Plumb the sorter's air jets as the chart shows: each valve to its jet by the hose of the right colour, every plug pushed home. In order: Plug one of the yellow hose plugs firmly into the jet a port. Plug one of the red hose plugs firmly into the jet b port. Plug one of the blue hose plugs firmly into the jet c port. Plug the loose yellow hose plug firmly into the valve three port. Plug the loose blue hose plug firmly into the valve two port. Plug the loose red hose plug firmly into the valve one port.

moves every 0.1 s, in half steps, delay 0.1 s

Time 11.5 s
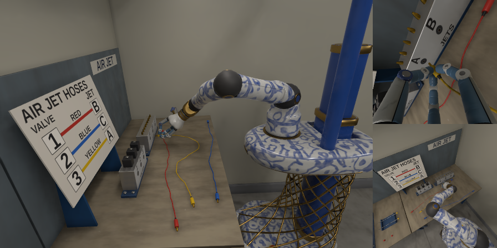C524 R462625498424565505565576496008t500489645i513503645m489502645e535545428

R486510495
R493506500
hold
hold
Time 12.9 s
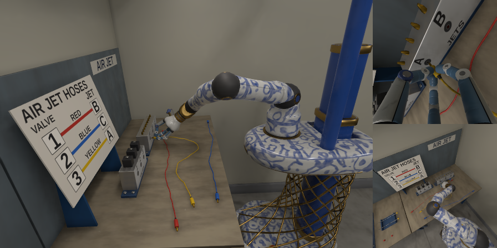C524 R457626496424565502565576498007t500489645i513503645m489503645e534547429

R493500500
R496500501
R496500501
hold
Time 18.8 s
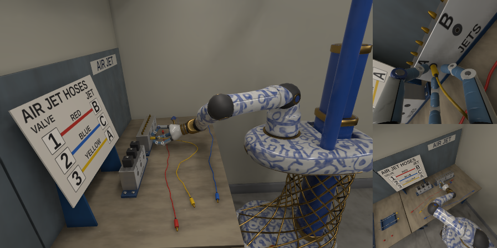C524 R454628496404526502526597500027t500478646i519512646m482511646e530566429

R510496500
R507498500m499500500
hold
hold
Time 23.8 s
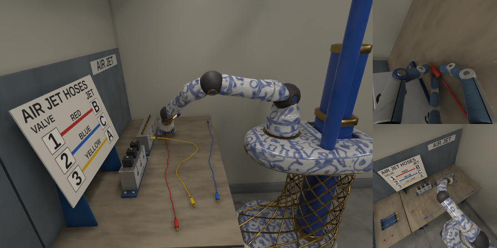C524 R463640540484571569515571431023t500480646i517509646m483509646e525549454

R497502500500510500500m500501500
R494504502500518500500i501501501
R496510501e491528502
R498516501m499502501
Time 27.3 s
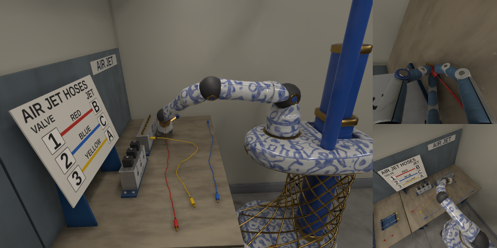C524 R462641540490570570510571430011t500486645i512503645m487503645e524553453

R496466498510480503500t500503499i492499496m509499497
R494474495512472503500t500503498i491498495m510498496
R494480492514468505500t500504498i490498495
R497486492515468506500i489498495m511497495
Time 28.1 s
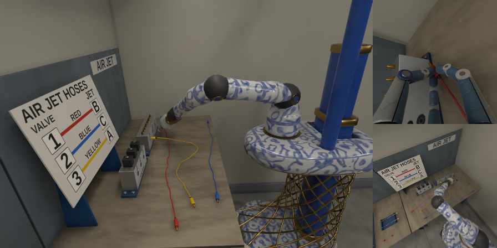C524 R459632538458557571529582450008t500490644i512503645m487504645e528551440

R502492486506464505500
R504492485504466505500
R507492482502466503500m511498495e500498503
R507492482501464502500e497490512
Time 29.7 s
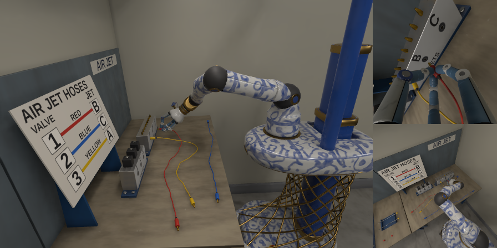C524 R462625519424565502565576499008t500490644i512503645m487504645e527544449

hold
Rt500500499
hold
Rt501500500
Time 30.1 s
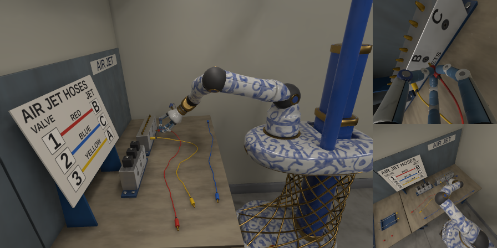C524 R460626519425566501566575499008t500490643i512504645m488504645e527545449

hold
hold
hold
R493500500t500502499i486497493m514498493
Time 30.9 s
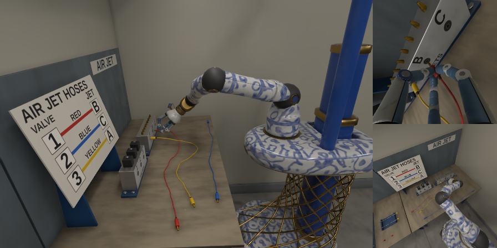C524 R458626519425566501566575499007t500490643i512503645m488504645e526546450

R492500499
R492498499
R493498500
R496500501t500501500m515498493
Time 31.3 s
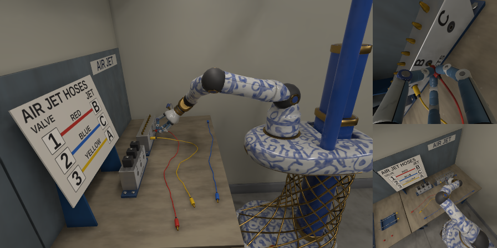C524 R456626519425566501566575499007t500490643i512503645m488504645e526546451

hold
hold
Ri484497492
Rt500502499i483497491m517496491
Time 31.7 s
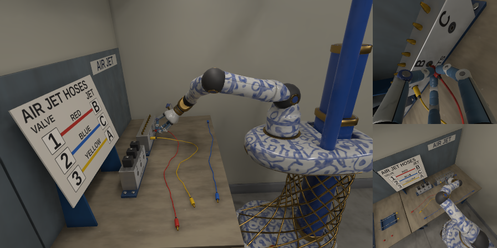C524 R455626519425566501566575499007t500491643i512503645m488504645e526546451

R496500501t500503498i482496490m518496490
R492500499i481496490
R489500498t500502499m518495490
R489498498i481496489
R486498498
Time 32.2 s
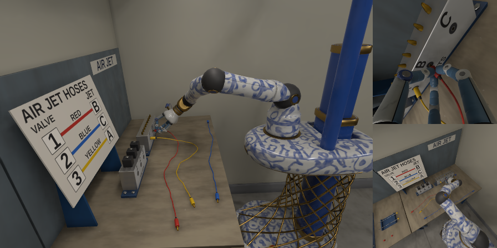C524 R455626519425566501566575499006t500492643i512504645m488505644e526546451

R487500500
R489500498500500500500i482496490m518495490
Ri482495490
hold
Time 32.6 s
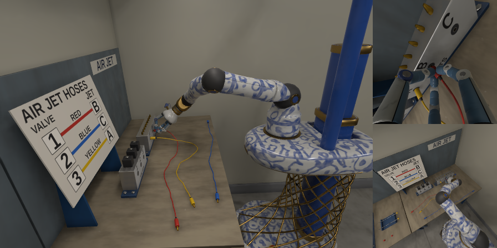C524 R454626519425566501566575499006t500492642i512505645m488506644e526546451

Rt500500501
Ri486496493m514496493
R496502498499500506500t500499500i495499498m505498498
R502504499498500511500i501500500m499500500
R503506498498500521500i501500500m499500500
R506504498500500533500t500498500i501501500m499501500e490532500
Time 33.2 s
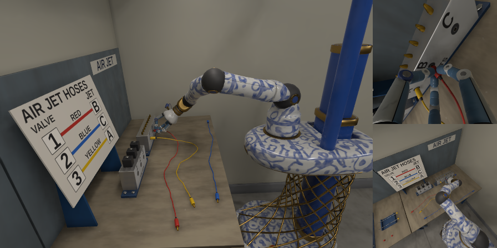C524 R454626518421562501562579499009t500492643i513505645m487506645e526547451

R508506501500500537500t500497500i501501500m499501500
R508510501500500537500t500493501i504503500m496503500
R504514502499500538500t500491502i505505500m495504501
R501514502499500536500t500491503i504505501
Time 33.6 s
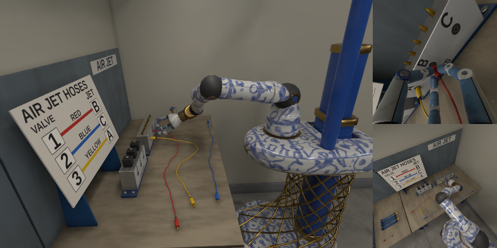C524 R455627518409542501542591499014t500488643i515506645m485507645e524554452

R502510503500500523500
Rt500496502
Rm499501501
hold
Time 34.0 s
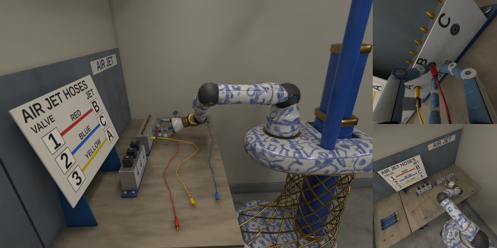C524 R455629519404526501526597499027t500479646i519511646m481510646e522561455

Rt500502500i498499500m501500500
R500500497t500505500i496498500m504498500
hold
Rt500505500i496498500m504498500
R500500500t500505500i496498500m504498500
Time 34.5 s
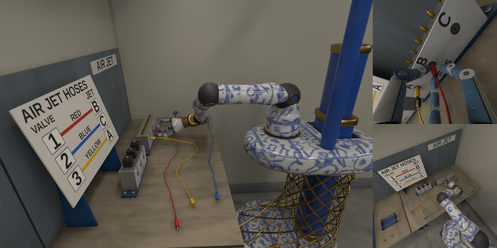C524 R455629518403526501526597499021t500482646i516510646m483510647e522561455

Rt500505500i496498500m504498500
Rt500503500i496497500m504498500
Rt500499500i496497500m504497500
R497498500i501500500m504497500
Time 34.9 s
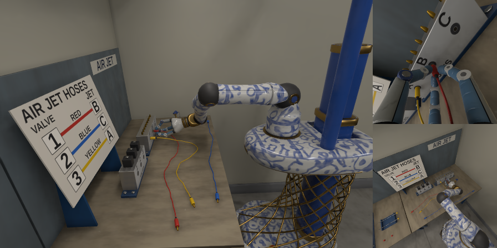C524 R455629518403526501526597499013t500486647i512508647m488507647e522561455

R493498500t500508497i492495496m507496496
R487496500t500520490i478487485m521488485
R484498499t500524486i472484478m525486479
R480498497t500524485i470481475m527484477
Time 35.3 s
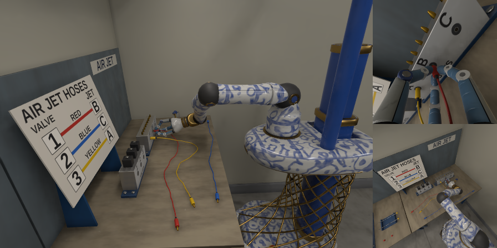C524 R454628518403526501526597499009t500488646i511507647m490506646e522561455

R478500497t500526483i468479472m530482474
R475500496t500527481i466477468m532480470
Rt500527481i466478469
hold
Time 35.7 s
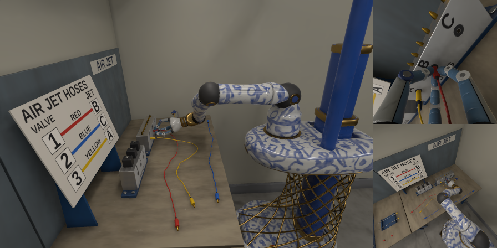C524 R452628518404526502526597499007t500490645i510508646m491506645e522560455

hold
R492500499t500514492i481487487m519489487
R496502501t500499500i500499500m501500500
R500502500i501500500m499500500
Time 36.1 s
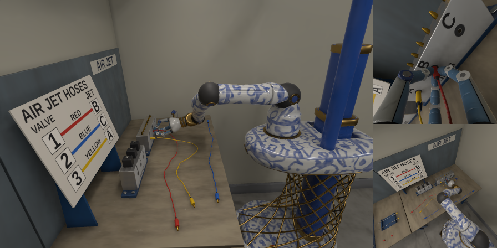C524 R452628518403526502526597499008t500490645i510509646m490507645e522560454

R503502500t500499500i501500500m499500500
R506502501t500499500i501500500m499500500
Rt500498499i501501499m499501499
R504500499t500493500i505502500m494504500
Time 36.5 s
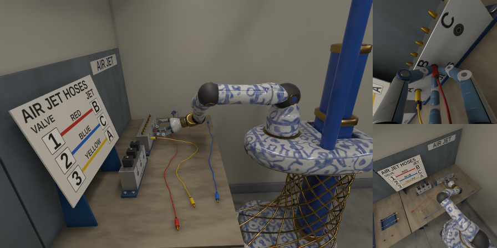C524 R453628518403526501526597499013t500486646i513510647m488507646e522561455

R504500499t500491501i506502500
R506498501t500493501m494502501
R506498501t500498501i503500500m497501501
R508498501
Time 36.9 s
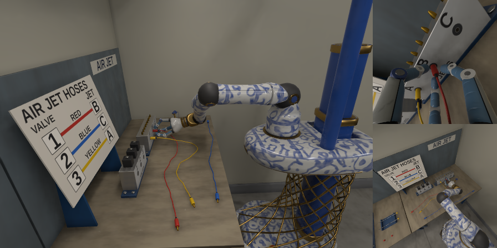C524 R454628518403526501526597499027t500478646i518512646m482511646e522561455

R508496501
R506498501
hold
hold
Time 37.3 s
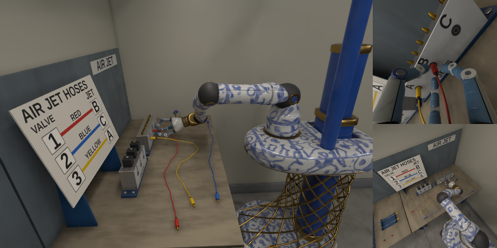C524 R455628519403526501526597499027t500479647i519511646m482511646e522560454

R500498500
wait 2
R507492500
R517482500500502500500
R530472507502506499500
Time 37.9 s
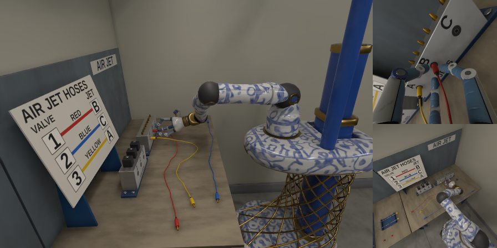C524 R456626519403526502526597499027t500479647i519511646m482511646e522560454

R538470514500512497500
R541478524498522494500
R540490533498530491500
R538498537499532488500
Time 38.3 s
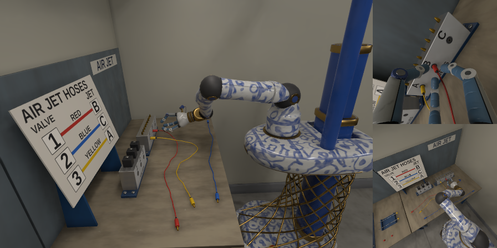C524 R466621524406530516530595494027t500479647i519511646m482511646e525551450

R538502537499534488500t500501500i498499500m501499500
R538504537497534490500t500503499i496498499m504497499
R538506537496534488500t500501500i499499500m501499500
R538508537494536489500t500504499i496498498m504498498
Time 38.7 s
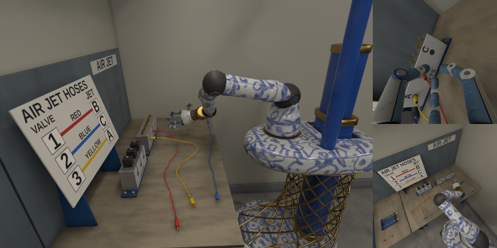C524 R474622531414537535534593485023t500480646i517510646m483509646e527548447

R538508534496536491500t500500501i501500501m499501501
R540510533494536489500
R542510533493536490500m498501501
R542510533493534490500t500499500
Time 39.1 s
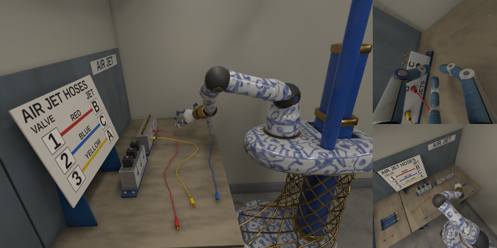C524 R483624539429545554535589472023t500481647i517510647m483510647e529543444

R543510530493534490500
R544508529493536490500
R547508530492536493500
R549508528492534493500
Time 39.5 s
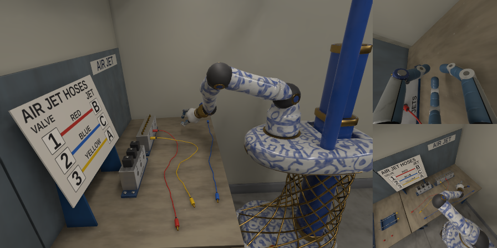C524 R495627547450553568531585456024t500480647i517510647m483510647e531540443

R549508525490534493500
R551508524490536493500
R554508525491536494500
R557508522489536496500
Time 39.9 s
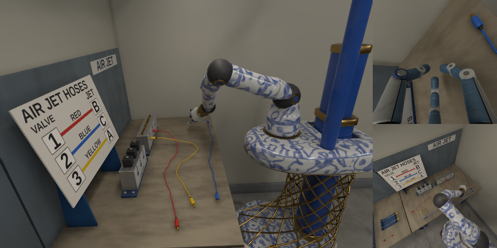C524 R506629552469559574523580445024t500480647i517510647m483510647e531537444

R558508521489534496500
R559508518489534496500
R559508515490534497500
R555510513490532497500
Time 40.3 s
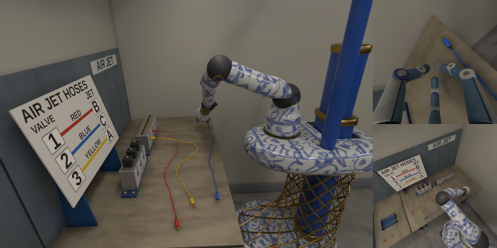C524 R520631556489566574509575435024t500480647i517510647m483510647e531534449

R550510510489528498500
R536508508492520499500
R524508505497512500500
R510506503500506500500
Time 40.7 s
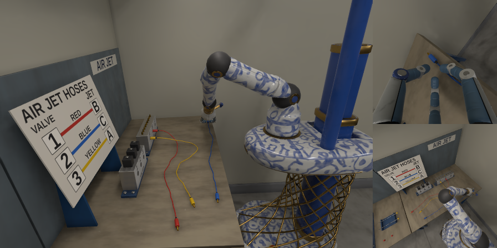C524 R529633558503570571497571430024t500480647i517510647m483510647e531532454

R503502500
hold
hold
hold
R501500514
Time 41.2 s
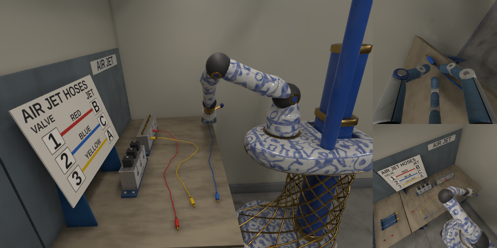C524 R530634558504570571496571430024t500480647i517510647m483510647e531533454

R500504530
R499518546
R500528550
R500532537
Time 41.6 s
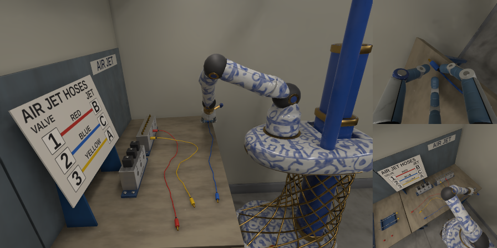C524 R530636565504570571496571430024t500480647i517510647m483510647e529534461

R499530516
R499524506
R500522503i500504501
R501518504i502506502m498506503
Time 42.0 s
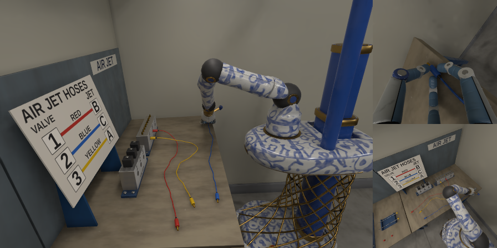C524 R530641568504570571495571430019t500480647i517502644m484502644e527540466

Ri503508503m496508504
Ri503510504m497512505
Ri504512505m496514505
Ri504513505m495515505
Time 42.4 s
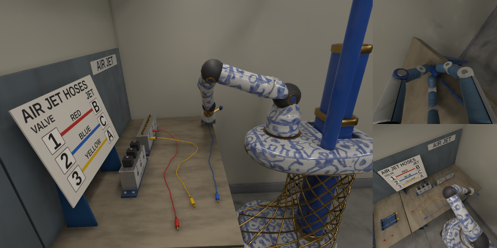C524 R530641568504570571495571430019t500480647i517501644m485502644e527540466

R501518504i504515505m495516505
R501520504t500503500i499512504m499511504
Rt500505500i497507503m503507503
R500520507t500505500i496506503m503506503
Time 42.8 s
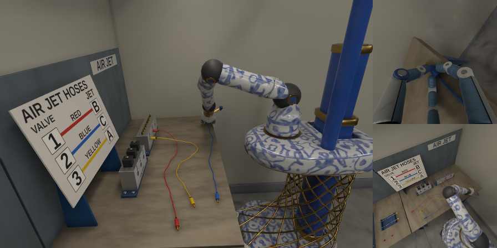C524 R530641568504570571495571430018t500481647i516501644m485501644e526540466

R500520507t500500499i495506502m504506502
Rt500503499i499508502m500508502
Rt500507498i495506500m505506500
Rt500509497i493506499m506505499
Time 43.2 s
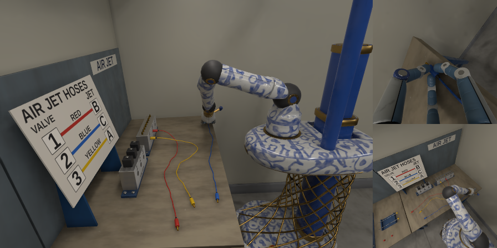C524 R530642568504570572495572430015t500481647i514498644m487499644e526541466

hold
hold
hold
R501516504496500498500
hold
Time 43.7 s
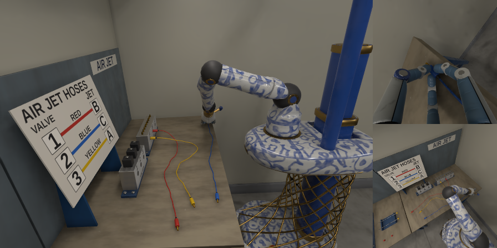C524 R530642568504570572496572430013t500482647i513499644m487499644e526541466

hold
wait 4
R502506503
R501496504497498500500
R492480503500494500500
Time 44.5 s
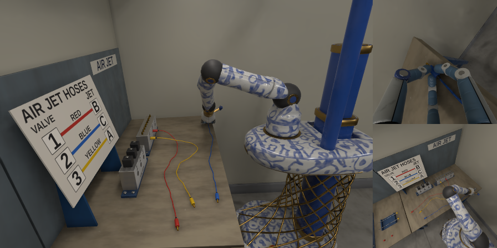C524 R530641569504570571496571430012t500484646i512501645m487501644e526540466

R482466499504488499500i493500497m508500497
R465466496510480500500t500503499i492499497
R451476495513472500500t500503499i491498496m510498496e501504474
R445484494514468502500t500504498i490498495m511497495
